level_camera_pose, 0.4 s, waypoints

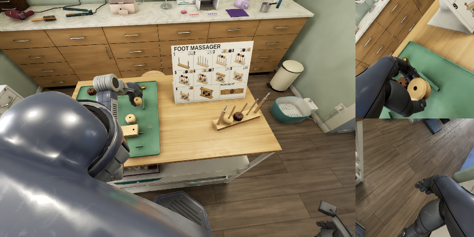R 410 558 -49, -19 98 -8, 91 21 35, 96, tips 15 -12 123, 21 106 124, 4 106 125, -13 107 122, -28 104 102. L -214 562 501, 0 100 0, -25 0 -97, 41, tips 15 -18 124, 23 -74 125, 7 -74 125, -10 -41 57, -22 -41 52. Base. Head 33 56. Camera 1497, 0 83 56, 100 0 0
R602639238481598492591521535096t500500500i500500500m500500500r500500500l500500500 L446641375500600500475500403041t500500500i500500500m500500500r500500500l500500500 B500500500 E500500

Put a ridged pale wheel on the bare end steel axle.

R603640238480598492591521535096 L469632374500600500474500403027t501488498i499506499m500506499r499498499
